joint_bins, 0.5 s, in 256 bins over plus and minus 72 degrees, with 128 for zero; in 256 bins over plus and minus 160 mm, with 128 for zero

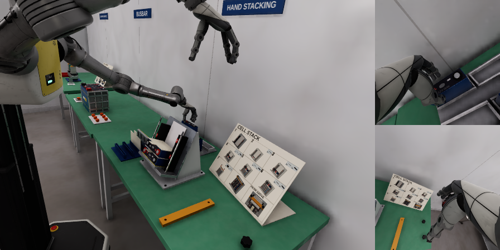R joints 90 72 -58 81 -98 81 -150, 696 -304 624, 0 0 -100, 100 0 0, 104, tips 9 -10 133, 25 112 135, 7 113 135, -11 113 131. L joints 42 35 -36 53 25 -52 50, 798 445 124, 0 0 -100, -91 -42 0, 51, tips 13 -17 134, 25 -84 135, 7 -84 135, -12 -85 131. Torso joints 883. Base. Camera 502 -983 682, 18 91 -38, 98 -17 7

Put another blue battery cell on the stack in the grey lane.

128 128 128 128 128 128 128 255 128 128 128 128 128 128 128 128 128 128 128 128 129 124 126 117 127 136 127 125 128 128 128 128 128 128 128 128 128 128 128 128 128 128 128 128
